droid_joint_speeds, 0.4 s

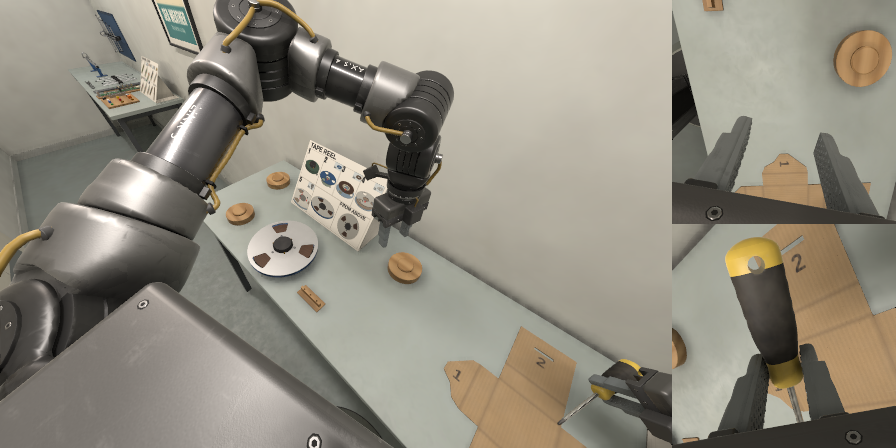R joints 92 74 -115 123 -42 -13 -19, 455 -368 198, 36 30 -89, -42 -79 -44, 27. L joints 114 15 -111 104 -68 20 59, 499 104 337, -1 -3 -100, 87 -50 0, 52. Torso joints 873. Base. Head 30 46. Camera 120 40 750, 60 35 -72, 50 -87 0

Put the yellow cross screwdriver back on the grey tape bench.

[0.02, 0.23, 0.04, -0.17, -0.34, 0.13, 0.38, 1.00, 0.00, 0.00, 0.00, 0.00, 0.00, 0.00, 0.00, 0.53, 0.000, 0.000, 0.000, 0.000, 0.00, 0.00]
